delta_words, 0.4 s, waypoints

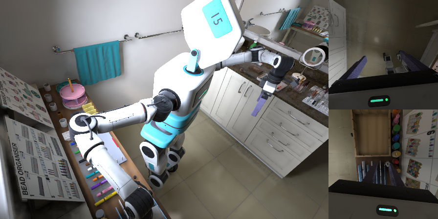R 13 782 144, 9 98 -18, -89 0 -45, 43. L 560 607 726, 0 100 0, -54 0 -84, 128. Base. Camera 961, 7 68 73, 99 -10 0

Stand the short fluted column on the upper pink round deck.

R left 16 down 25 near 7 tipnear 3 cw 34 L right 0 B500500500
